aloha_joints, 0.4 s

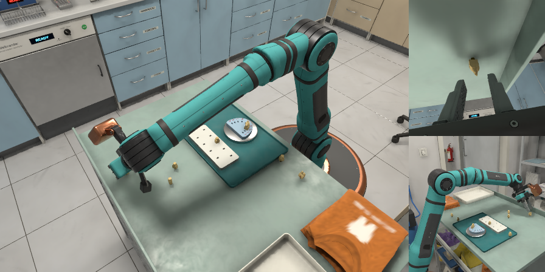R joints 9 18 87 -39 70 91, 828 -261 58, 3 -61 -79, 100 4 0, 33. Camera 1004 286 732, -47 -50 -72, -72 69 -1
[0.163, 0.312, 1.526, -0.685, 1.227, 1.580, 0.30]

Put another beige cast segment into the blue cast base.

[0.162, 0.318, 1.526, -0.695, 1.225, 1.589, 0.30]
